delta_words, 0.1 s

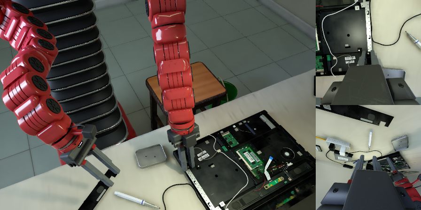R -123 642 323, 58 78 -22, 35 0 94, 26. L 84 729 401, 16 94 -30, -88 0 -47, 14. Camera 763, -1 75 66, 100 1 0

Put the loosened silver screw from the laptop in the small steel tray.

R left 3 up 5 away 1 tipaway 0 L right 0 tipaway 0
